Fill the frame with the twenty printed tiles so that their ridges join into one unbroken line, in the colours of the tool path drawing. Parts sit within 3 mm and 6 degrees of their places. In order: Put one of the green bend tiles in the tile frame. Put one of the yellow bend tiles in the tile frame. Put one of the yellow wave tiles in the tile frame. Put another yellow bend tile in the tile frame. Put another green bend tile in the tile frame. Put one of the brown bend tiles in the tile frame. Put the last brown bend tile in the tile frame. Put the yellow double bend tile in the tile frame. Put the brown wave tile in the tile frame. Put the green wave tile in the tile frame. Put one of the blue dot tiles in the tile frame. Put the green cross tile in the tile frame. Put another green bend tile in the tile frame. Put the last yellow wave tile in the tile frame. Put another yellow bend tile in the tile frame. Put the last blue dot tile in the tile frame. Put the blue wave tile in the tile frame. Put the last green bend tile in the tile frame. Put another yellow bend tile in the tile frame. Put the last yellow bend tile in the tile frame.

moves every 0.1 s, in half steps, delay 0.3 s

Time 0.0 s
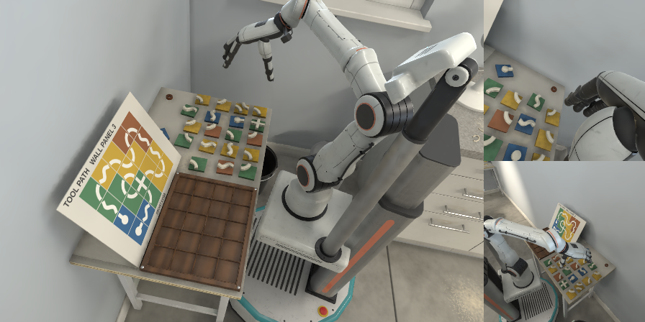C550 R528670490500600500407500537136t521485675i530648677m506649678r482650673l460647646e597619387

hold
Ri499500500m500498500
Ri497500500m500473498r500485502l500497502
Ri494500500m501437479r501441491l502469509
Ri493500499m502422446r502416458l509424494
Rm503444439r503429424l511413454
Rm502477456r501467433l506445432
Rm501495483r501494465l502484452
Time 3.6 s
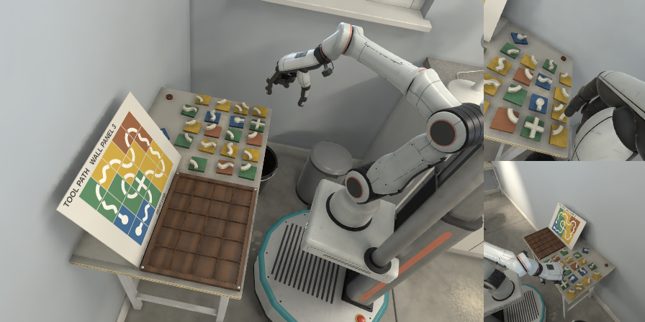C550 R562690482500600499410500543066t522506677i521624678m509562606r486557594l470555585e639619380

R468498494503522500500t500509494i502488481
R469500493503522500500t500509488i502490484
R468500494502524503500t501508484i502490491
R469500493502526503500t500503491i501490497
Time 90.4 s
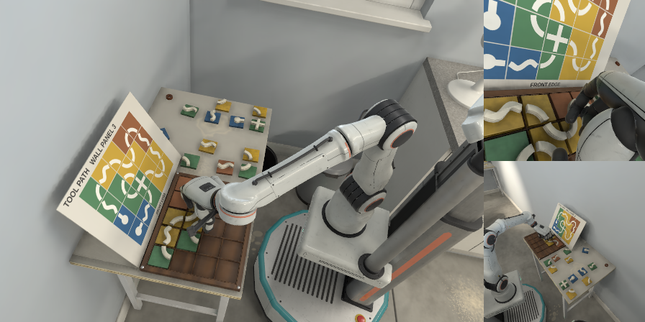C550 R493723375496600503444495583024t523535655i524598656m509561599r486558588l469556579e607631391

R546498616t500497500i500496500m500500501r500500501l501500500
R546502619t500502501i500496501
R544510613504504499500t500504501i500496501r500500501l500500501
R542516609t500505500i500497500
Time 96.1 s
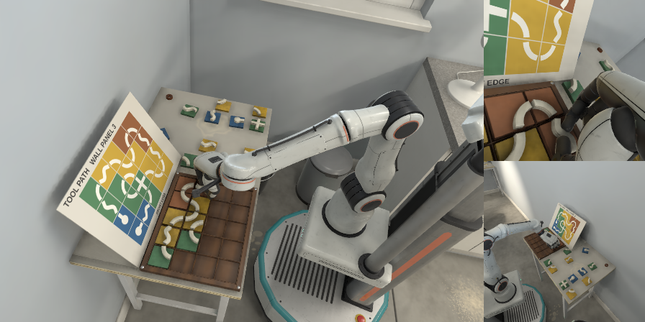C550 R497729403497600504453496588000t525552654i526580657m509564589r485561579l469559572e613629398

Rt500498500i499503500
Rt500497500i499505500
Rt500497500
R501498502t500497500i499503500
R501492502
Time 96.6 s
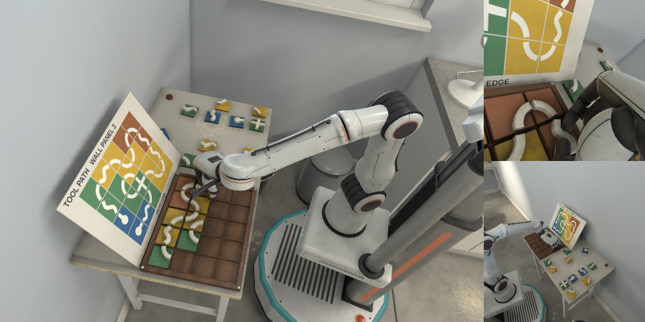C550 R497729404497600504453496588003t524549654i526582656m509564589r485561579l469559572e612629398

R501482502i500501500
R500470510t500501500m500498507r500500504l500499502
R497462520500502500500m500499508r500499506l501497507
R491460545t500502501m500499508r500497510l501498505
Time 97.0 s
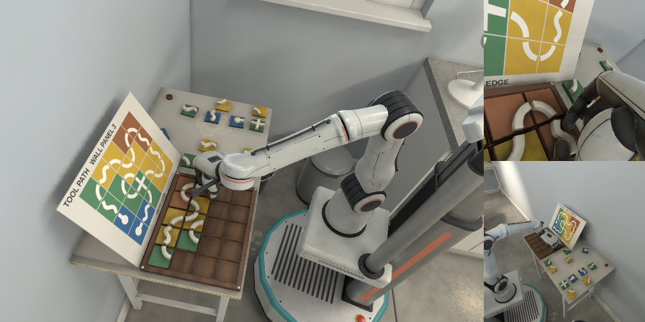C550 R497729404497600504453496588008t524545654i525586656m509564589r485561579l469559572e613629398

R484464571500502500500m499500509r500498506l501498508
R479476597500504500500r500500504
R478488608m500499505r500500503l501499505
R476494617503504500500m500500503r500500503
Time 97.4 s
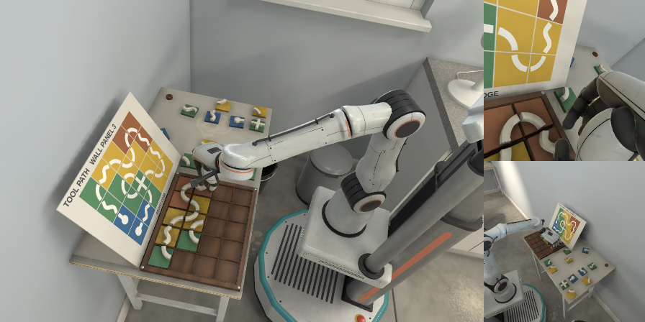C550 R496722408497600504454496589007t524546654i525587656m509563596r485560586l469557578e614629399

R476498617504504502500l501500502
R477500614502504503500r500499502
R477500614502504503500m500500501
R475500618504504502500
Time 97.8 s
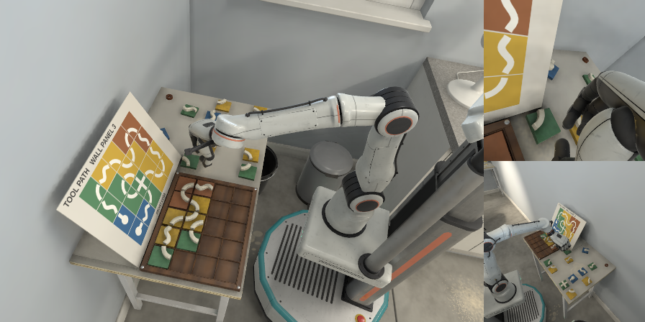C550 R491718432499600503456497590006t524547655i525587656m509561603r486559591l469555584e611630402

R475500618504504502500r500499501
R474500614502504503500
R474502616504504502500
R472508615504504502500
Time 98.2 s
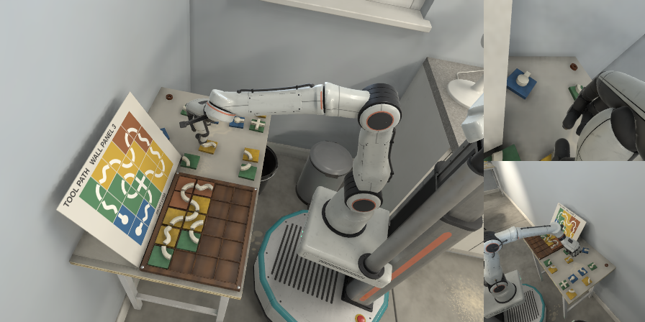C550 R486719457499600504458496591006t524547655i525587656m509561605r486558593l470555585e604632407

R474514611
R478518593504504505500
R485518572
R491514545
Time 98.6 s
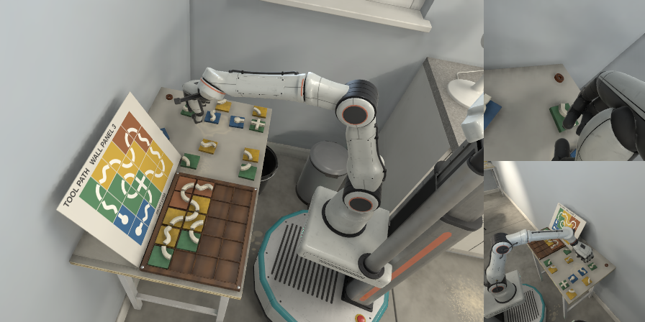C550 R480720482499600504461496592006t524547655i525587656m509561605r486557594l470555585e593636415

R496510521
hold
R500500500
hold
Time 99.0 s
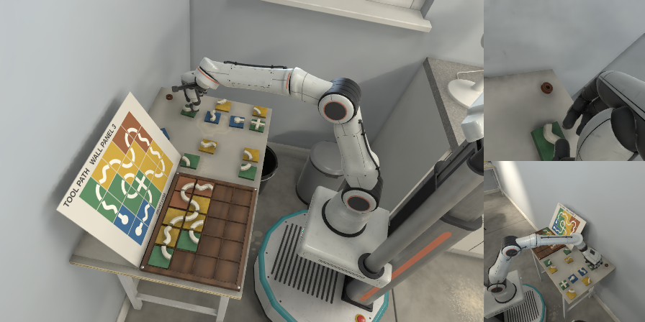C550 R476724499498600505462495593006t524547655i525587656m509561605r486557594l470555585e586641423

hold
hold
hold
hold
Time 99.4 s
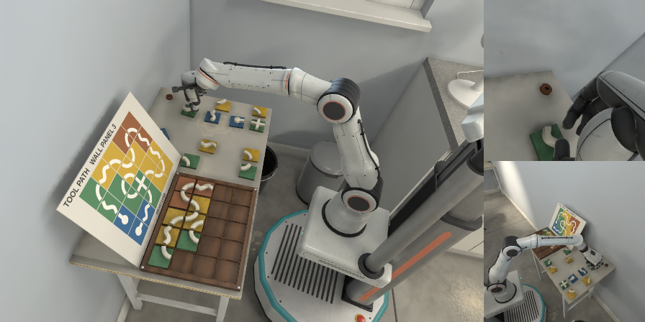C550 R476724500497600506462494592006t524547655i525587656m509561605r486557594l470555585e586642423

R500498497
hold
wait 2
R503508500
R503518500502502499500
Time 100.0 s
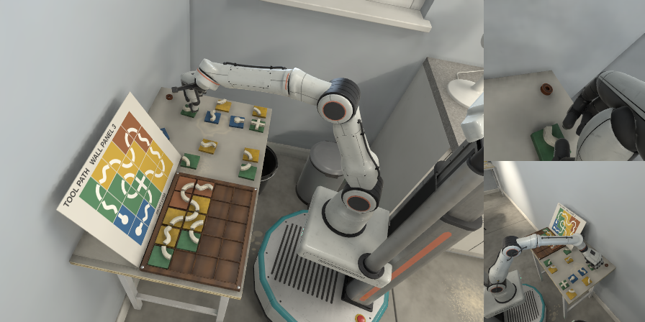C550 R476724500497600506463494592006t524547655i525587656m509561605r486557594l470555585e586642423

R503524500
R502524499500500500500
R502518499
R502510499t500503500i500498501
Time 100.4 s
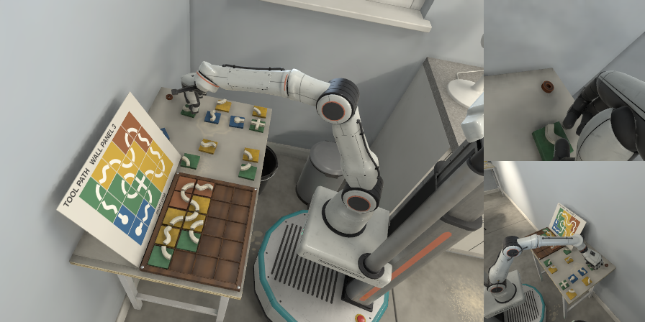C550 R476727500498600506463493593006t524547655i525587656m509561605r486557594l470555585e585642423

R503506500t500505500i500496501
R503504500i500495500
Rt500499500i501494500
R502500499i501494500
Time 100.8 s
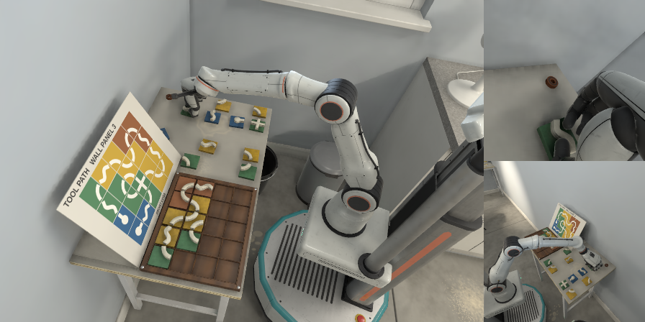C550 R476731499498600506463493593004t524548655i525586657m509561605r486557594l470555585e585643423

Ri501494500
Rt500502499i500498498r500500499l500500499
Rt501506498i501497497m500500496r500500496l501501497
Rt501509496i501495496l501501496
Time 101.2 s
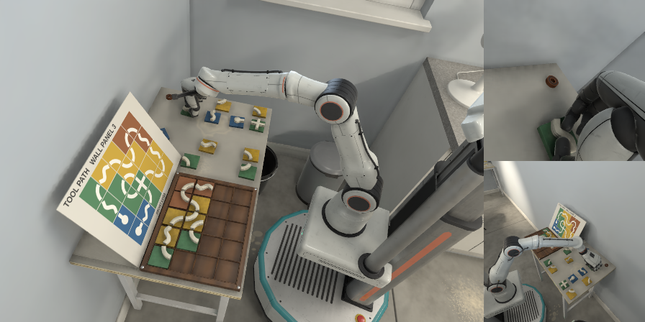C550 R476731500498600506463493593001t524549655i526580657m509561605r486557594l470555585e585643423

Rt501507497m500500495r500500496l501501496
R500488500t501507497i501494497m500500495r500500496l501501496
R500476500r500500496
R503462498m500500496r500501496l500501497
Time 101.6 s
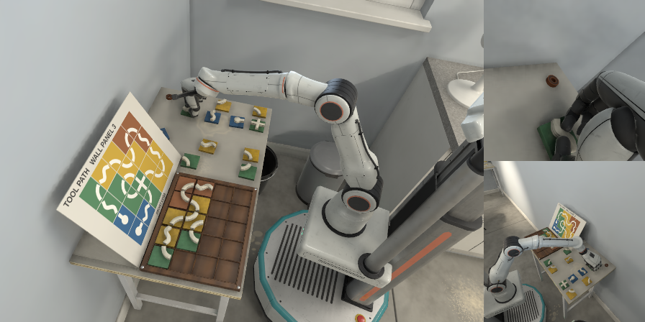C550 R476732499498600506463494593000t525551654i526580656m509562601r486557590l470556581e585643423

R507452492m500500496r500501496l500501497
R516450478
R527458459m500500496r500501496l500501497
R533472432500498500500m500501496l500501497
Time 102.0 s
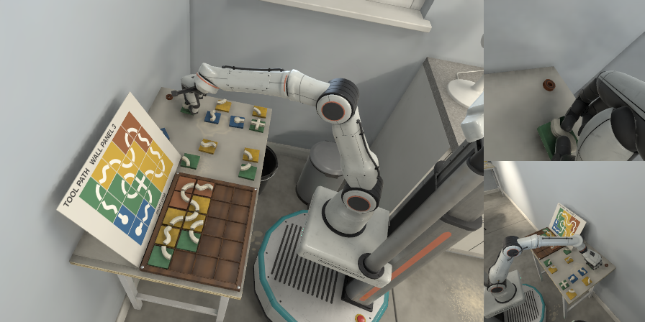C550 R476726499498600506463493593000t525551654i527580656m509562596r486558586l470558577e585642423

R536486406
R536494389499498498500m500502498r499502498l500501498
R532496382499496498500
R527498381
